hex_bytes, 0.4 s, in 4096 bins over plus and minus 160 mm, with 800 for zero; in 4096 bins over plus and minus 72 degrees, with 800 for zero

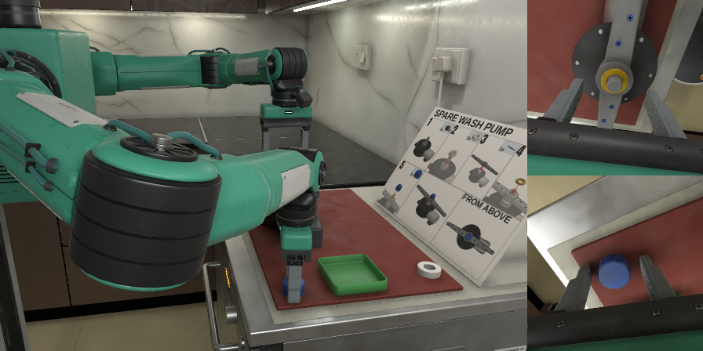R 55 402 630, 0 100 0, 2 0 100, 60. L 52 256 938, 0 100 0, -98 0 -19, 76. Base. Camera 425, 0 31 95, 100 -1 0

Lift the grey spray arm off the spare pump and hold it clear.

8008008008008008007577F68069A18008008004EE800800800
